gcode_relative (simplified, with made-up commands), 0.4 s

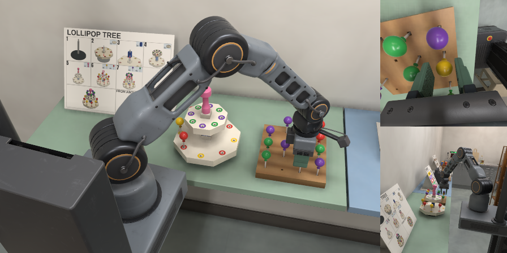R 368 -380 84, -4 0 -100, -99 -10 4, 39. Base. Camera -426 -391 894, 68 30 -67, 35 -94 -6

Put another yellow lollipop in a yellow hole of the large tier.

G91 G1 X-0.9 Y3.3 Z-0.1 A0.3 B0.4 C0.0 S20.7
